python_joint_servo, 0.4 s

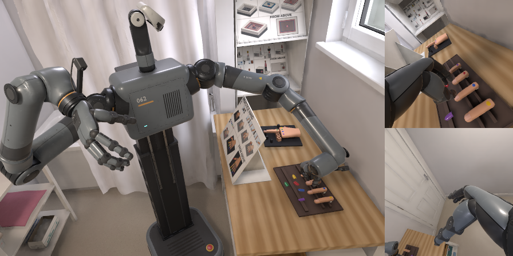R joints 29 69 23 122 -93 91 -89, 450 -187 616, 23 77 -59, 88 -43 -22, 96, tips 17 -13 122, 29 106 123, 6 107 125, -18 107 121. L joints 51 65 -81 55 -102 90 -20, 456 507 85, 4 10 -99, 90 -44 -1, 23, tips 17 -27 123, 25 -66 125, 6 -66 124, -13 -41 67. Torso joints 795. Base. Camera 965 -244 953, -76 33 -56, 46 88 -11
right.servo_j([0.498, 1.211, 0.396, 2.136, -1.625, 1.585, -1.556])
right.gripper.move(0.096)
right.move_thumb(0.017, -0.013, 0.122)
right.move_index(0.029, 0.106, 0.123)
right.move_middle(0.006, 0.107, 0.125)
right.move_ring(-0.018, 0.107, 0.121)
left.servo_j([0.882, 1.128, -1.414, 0.964, -1.772, 1.563, -0.348])
left.gripper.move(0.023)
left.move_thumb(0.017, -0.027, 0.123)
left.move_index(0.025, -0.066, 0.125)
left.move_middle(0.006, -0.066, 0.124)
left.move_ring(-0.013, -0.041, 0.067)
torso.move(0.795)
base.move(0.000, 0.000, 0.000)

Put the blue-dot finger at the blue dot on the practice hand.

right.servo_j([0.497, 1.210, 0.397, 2.137, -1.625, 1.585, -1.557])
left.servo_j([0.894, 1.031, -1.414, 0.831, -1.784, 1.553, -0.371])
left.move_index(0.025, -0.067, 0.124)
left.move_middle(0.006, -0.067, 0.124)
